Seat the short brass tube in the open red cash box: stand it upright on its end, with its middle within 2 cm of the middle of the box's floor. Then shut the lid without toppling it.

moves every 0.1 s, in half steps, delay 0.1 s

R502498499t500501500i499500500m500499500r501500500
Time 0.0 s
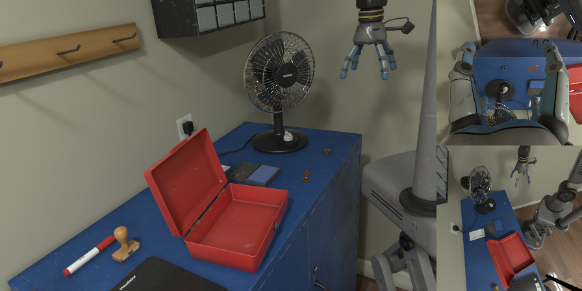C523 R598557482501600501401501483126t500427623i572500623m500572623r428500623e613486416

R494514508500506500500t500512500i488500500m500488500r512500500
R480538520500514500500
R469558533500522500500t500510499i490500499m500490499r510500499
R461570541500526500500t500507499i490500499m500490499r510500499
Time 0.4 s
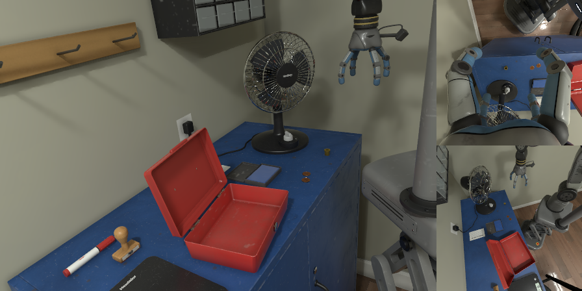C523 R595563485501600500400501490109t500439623i561500624m500561624r439500624e611487420

R460574544501528502500t500506500i489500500m500489500r511500500
R460576544501528502500t500505500i488500500m500488500r512500500
R461576541501526502500t500505500i488500500m500488500r512500500
R465578538502526501500t500507500i488500500m500488500r512500500
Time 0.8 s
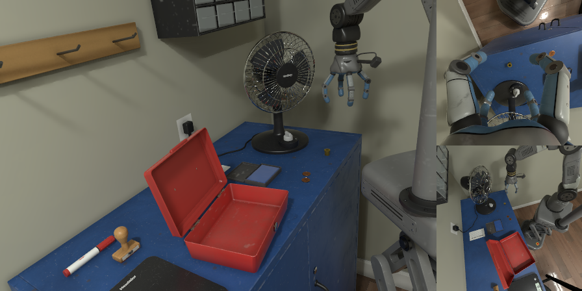C523 R586580495501600500401501511089t500446623i549500623m500549623r451500623e606493434

R469576533502524501500t500508500i488500500m500488500r512500500
R472576528500520500500t500509500i495500500m500495500r505500500
R479576522500518500500t500509500i495500500m500495500r505500500
R486578516502514501500t500511500
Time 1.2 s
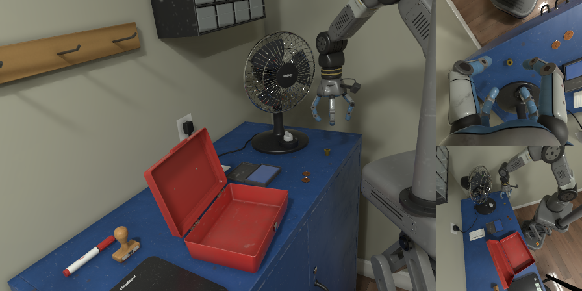C523 R578597502501600499404501527068t500456623i538500623m500538623r462500623e599503447

R492570508502510501500t500507499i486500497m500486497r514500497
R499560502502508501500t500504500i498500500m500498500r502500500
R502538499t500509498i488500497m500488497r512500497
R502514499t500501500i505500501m500505501r495500501
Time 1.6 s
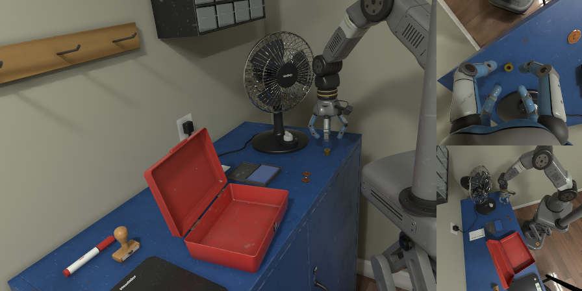C523 R577613504500600500406500535052t500465623i530500622m500530622r470500622e596511454

R502500499500500500500t500499501
Rt500497501
R503498497
hold
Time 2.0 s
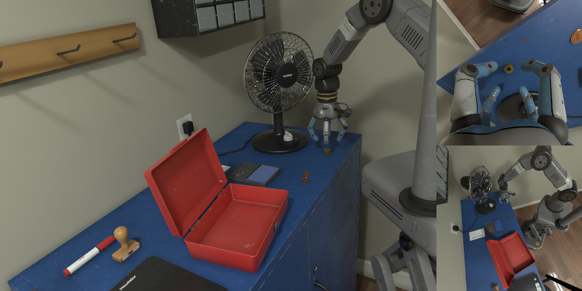C523 R577613505500600500406500535055t500466623i534500623m500534623r466500623e595513455

hold
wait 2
R503494497
hold
hold
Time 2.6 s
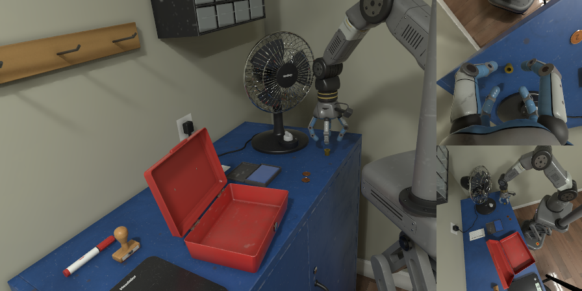C523 R577613504500600500406500535055t500466623i534500623m500534623r466500623e595512455

hold
R502516501t500505500i495500500m500495500r505500500
R501534504
R501538502t500505500i495500500m500495500r505500500
R500534500t500504500i495500500m500495500r505500500
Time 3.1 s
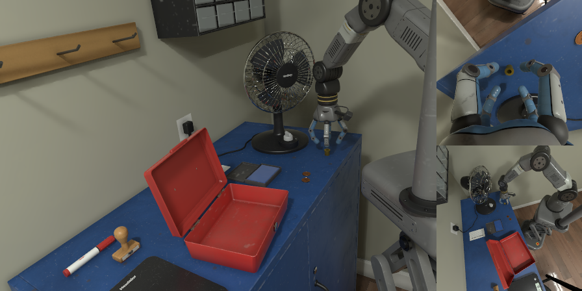C523 R577617505500600500406500535049t500469623i531500623m500531623r469500623e595515456

R502530499t500503499i495500499m500495499r505500499
R502524499t500502500i498500500m500498500r502500500
R503512497t500504499i495500498m500495498r505500498
Rt500499500i501500500m500501500r499500500
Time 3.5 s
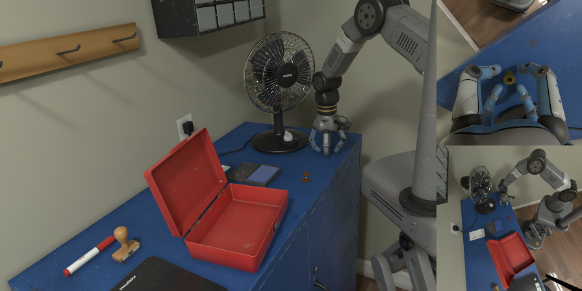C523 R577624505500600500406500535040t500473622i526500623m500526623r474500623e594519459

Rt500503499i494500498m500494498r506500498
Rt500503501i498500501m500498501r502500501
Rt500503501
Rt500503501i498500502m500498502r502500502
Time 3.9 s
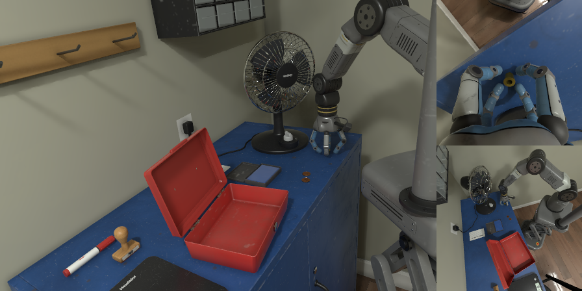C523 R577625505500600500406500535033t500476622i523500622m500523622r477500622e594519459

Rt500504500i497500501m500497501r503500501
Rt500505500i495500500m500495500r505500500
Rt500505500i494500500m500494500r506500500
R502498499t500505500i494500500m500494500r506500500
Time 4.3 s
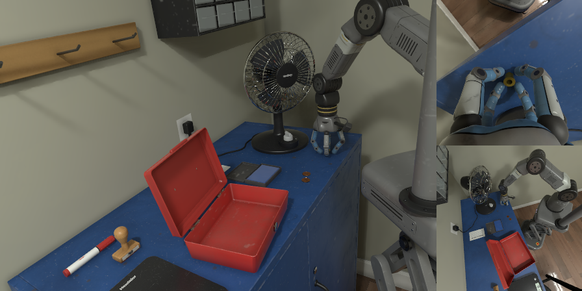C523 R577625505500600500406500535026t500481623i520500623m500520623r480500623e594519459

Rt500505500i495500500m500494500r506500500
Rt500505500i494500500m500494500r506500500
Rt500505500i494500500m500494500r506500500
Rt500502500i494500500m500498500r506500500
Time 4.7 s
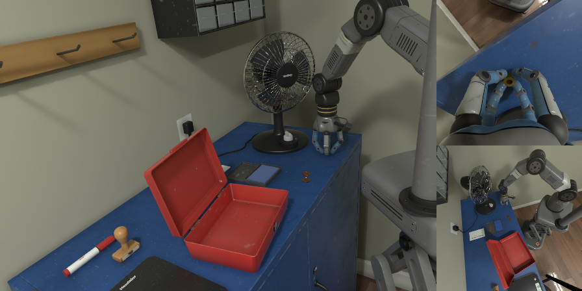C523 R577625505500600500406500535014t500487623i514500624m500514624r486500624e594520459

Rt500503498i494500497m500494497r506500497
Rt500508495i488500492m500487492r512500492
Rt500512493i483500489m500482489r517500489
hold
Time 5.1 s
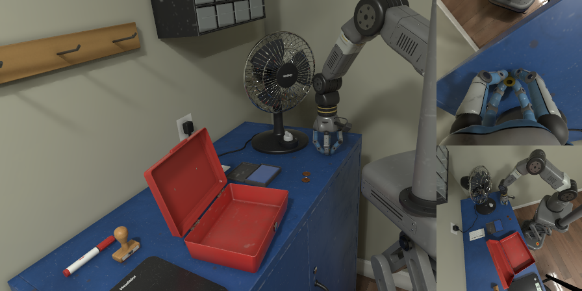C523 R577625505500600500406500535011t500488623i512500624m500512624r488500624e594520459

R501494498
R501482498
R502468499
R502450499
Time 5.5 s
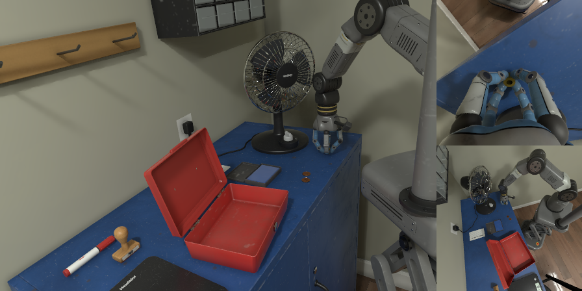C523 R577623505500600500406500535010t500489623i512500623m500512623r489500623e594519459

R503436497
R503432497
R502442499
R502466499
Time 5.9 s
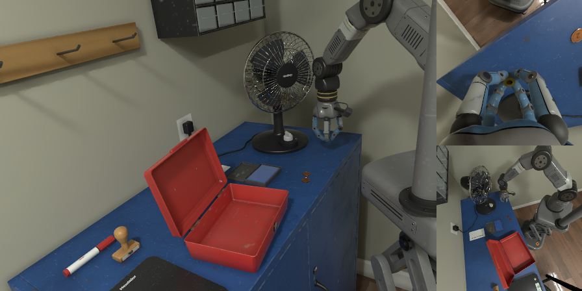C523 R577611505500600500406500535010t500489623i512500623m500512623r489500623e596512454

hold
hold
hold
hold
R481488474500512500500
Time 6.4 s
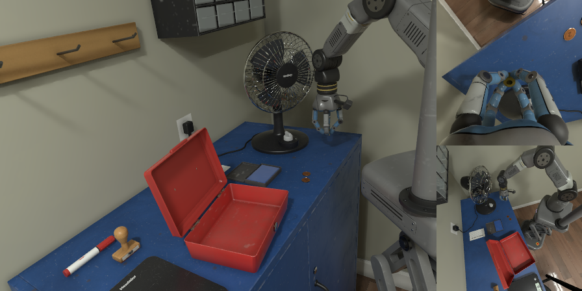C523 R577607505500600500406500535010t500489623i512500623m500512623r489500623e596510453

R459480447500524500500
R444476428500532500500
R438476421500536500500
R435480418500536500500
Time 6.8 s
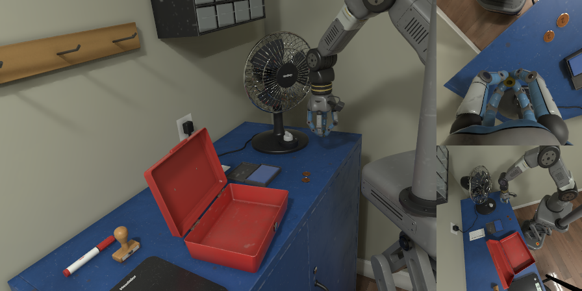C523 R569604496500600500413500549010t500489623i512500623m500512623r489500623e593505447

R433484418498536501500
R433488418498534501500
R435492418498532501500
R434496416498532501500
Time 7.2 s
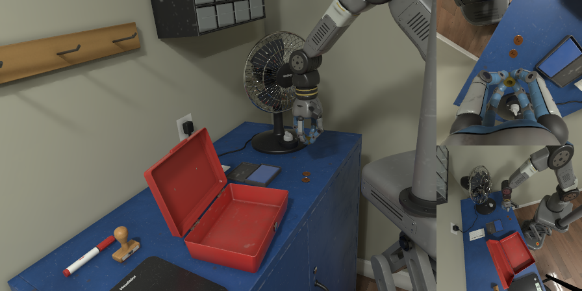C523 R553601478501600500429500570010t500489623i512500623m500512623r489500623e587501437

R432498417500532500500
R433500418500530500500
R433500418499530502500
R435500418499532502500
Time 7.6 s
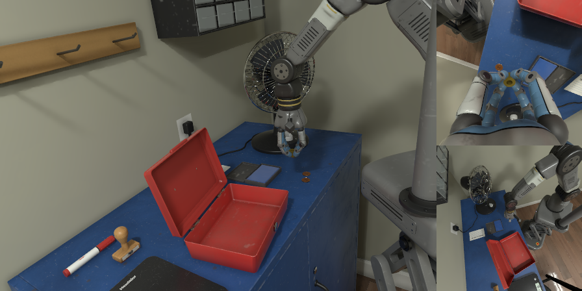C523 R536601458501600500449500586010t500489623i512500623m500512623r489500623e578501427

R435500418500532500500
R432500417500530500500
R432500417499530502500
R432500417499530502500
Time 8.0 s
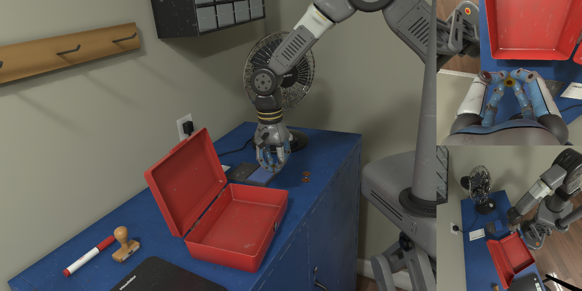C523 R522602442501600501468500595010t500489623i512500623m500512623r489500623e572503421

R433502418500530500500
R436510422500530500500
R442522429498528501500
R460542451499520502500
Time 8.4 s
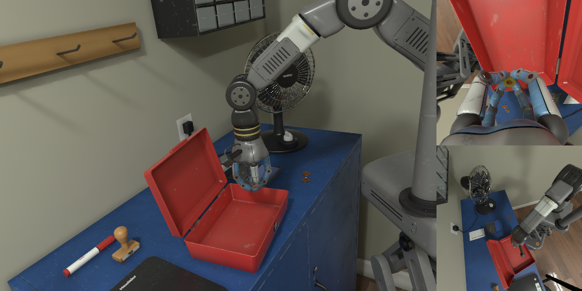C523 R507603424501600501491499600010t500489623i512500623m500512623r489500623e564509413

R478560471501510502500
R493568487501504502500
R499566498
R502554501
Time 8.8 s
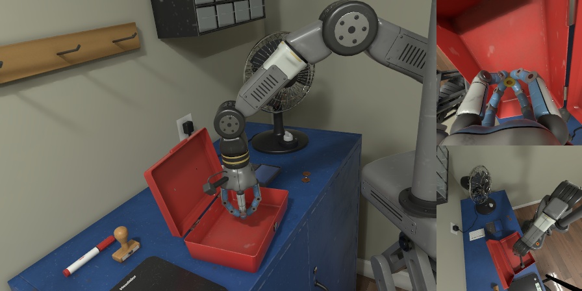C523 R500615417500600500500500600010t500489623i512500623m500512623r489500623e556519410

R502534501
R502514499
hold
hold
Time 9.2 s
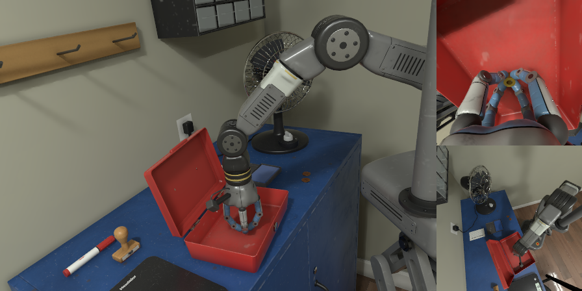C523 R500624417500600500500500600010t500489623i512500623m500512623r489500623e554524410

R502498499t500508496i488499493m500488494r513499493
Rt500503499i496500498m500496498r504500498
Rt500499500i501500500m500501500r499500500
Rt500497500i503500500m500503500r497500500
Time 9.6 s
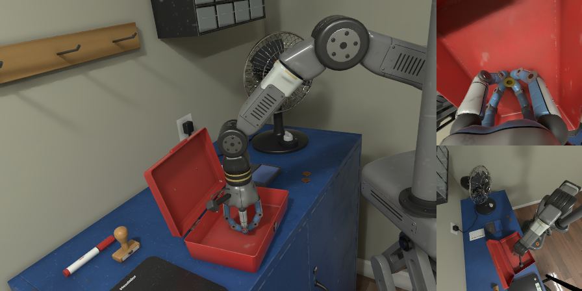C523 R500624417500600500500500600010t500488623i512500623m500512623r488500623e554524410

Rt500495500i505500500m500505500r495500500
Rt500485499i515500499m500515499r485500499
Rt500488500i512500500m500512500r487500500
Rr491500500
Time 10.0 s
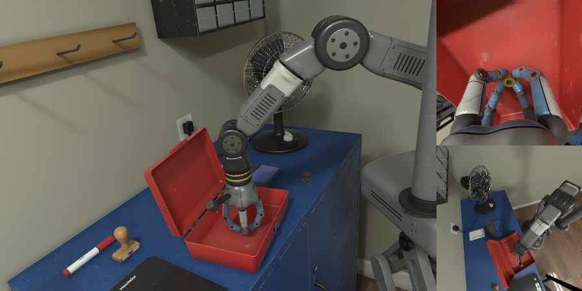C523 R500624417500600500500500600024t500481623i518500623m500518623r482500623e554524410

hold
Ri501500500m500501500r499500500
hold
R502494499
R502488499
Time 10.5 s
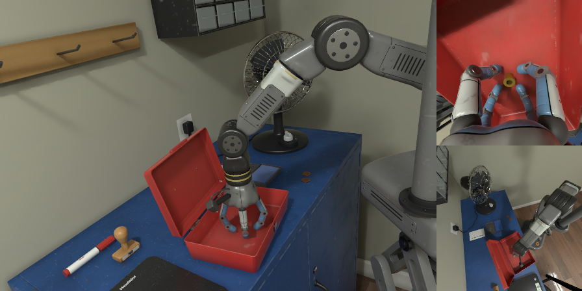C523 R500624417500600500500500600040t500473623i526500623m500526623r473500623e554524410

R504472499
R504454499497500503500t500494500i506500500m500506500r494500500
R504436501490502511500t500482500i518500500m500518500r482500500
R503422505482502519500t500479500i521500500m500521500r479500500
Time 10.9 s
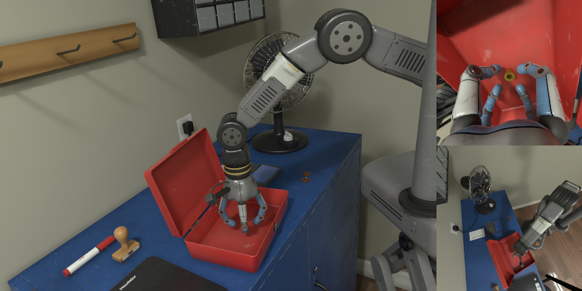C523 R500619417499600499500501600042t500472623i528500623m500528623r472500623e556520410

R501420518475502523500
R497424534474502526500
R493426552474502528500
R492428562474502528500
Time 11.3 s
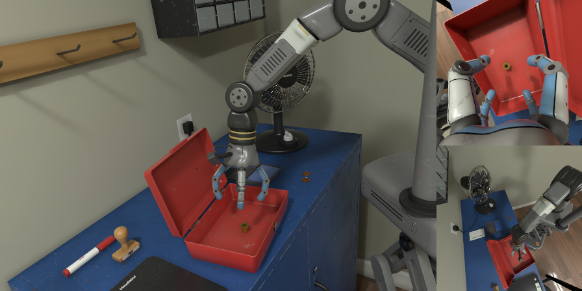C523 R500602421482597483501517599082t500452623i547500623m500547623r453500623e565508416

R491430567474502526500
R491430569474502526500
R490430571474502528500
R490430571474504528500
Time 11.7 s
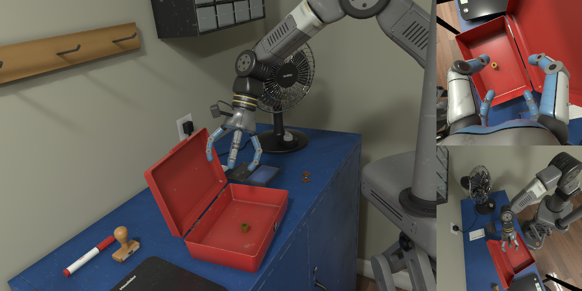C523 R497587435463586466497536593084t500451623i548500623m500548623r452500623e572505426

R484432571474504528500
R475438569476502527500
R459454565478502525500
R447470558481502522500
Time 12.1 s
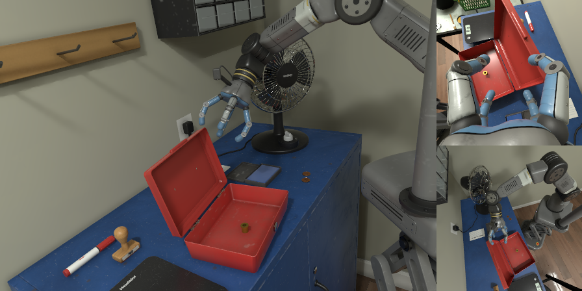C523 R493572450446569452490552585084t500451623i548500623m500548623r452500623e574510437

R443486544486502516500
R449496528489502511500
R472500512
hold
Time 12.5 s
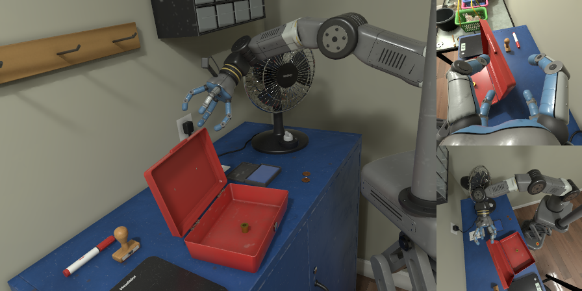C523 R481568461438556445484560579084t500451623i548500623m500548623r452500623e567529446

hold
hold
R501498498
hold
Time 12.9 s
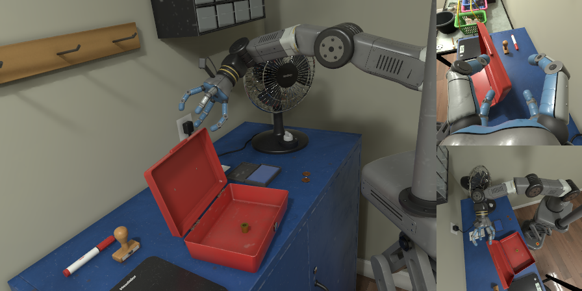C523 R480568461437555445484560578084t500451623i548500623m500548623r452500623e567532447

hold
R495510483
R489520466t500502500i498500500m500498500r502500500
R489524457501500502500t500501500i499500500m500499500r501500500
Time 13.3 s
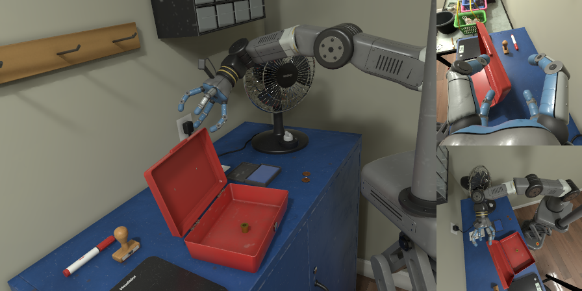C523 R479569460437555445484560578084t500451623i548500623m500548623r452500623e566531446

R496522460502498506500t500501500i499500500m500499500r501500500
R517508469506492513500t500505500i493500500m500493500r507500500
R542492479508484521500t500501500i499500500m500499500r501500500
R555488481511480526500t500505500i493500500m500493500r507500500
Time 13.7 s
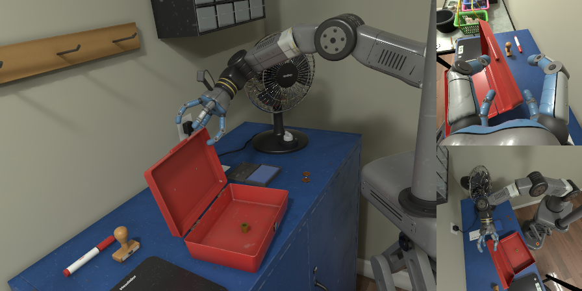C523 R478574452436553444479558579079t500453623i546500623m500546623r454500623e566525442

R561490480513478527500t500501500i498500500m500498500r502500500
R563494479515476527500i501500500m500499500r499500500
R560500478515476525500t500501500i501500500r499500500
R560506478517478525500t500501500i501500500r499500500
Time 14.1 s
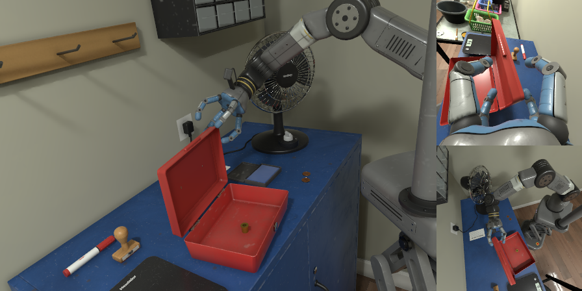C523 R490572448436546438455543578074t500456623i542500623m500544623r458500623e573515441

R560510478521478523500i498500500m500498500r502500500
R558514476523478523500i499500500m500499500r501500500
R556520477523478523500i500500501
R553526474525480522500i501500500r499500500
